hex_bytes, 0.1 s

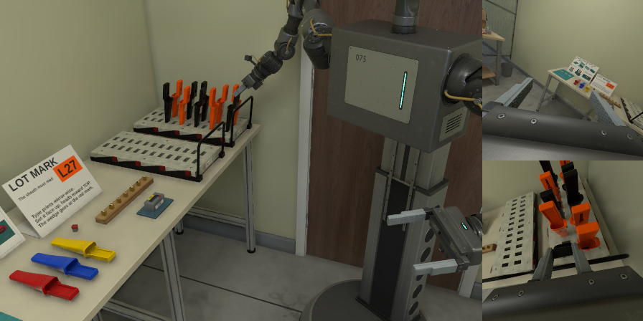R -40 646 1784, -70 68 22, 38 9 92, 35. L 288 536 622, -99 7 -9, -10 -16 98, 110. Base. Camera 871, -2 49 87, 100 4 0

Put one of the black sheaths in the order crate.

8587FB787800800800C67800800800800800800000800800800
